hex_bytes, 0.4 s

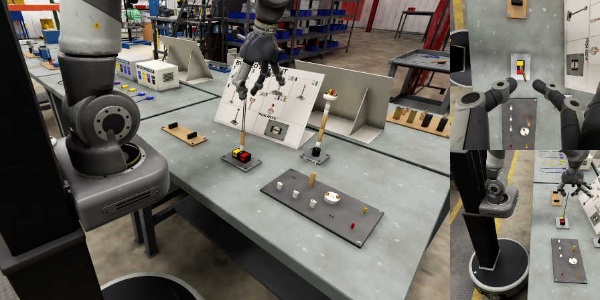R 80 242 789, -13 96 23, 71 -7 70, 26, tips 0 -26 175, 30 125 157, 0 24 178, -30 124 158. Camera 504, 1 50 87, 100 -2 0

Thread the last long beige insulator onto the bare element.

7468077B6800800800D35800800800800800800800800800800800800
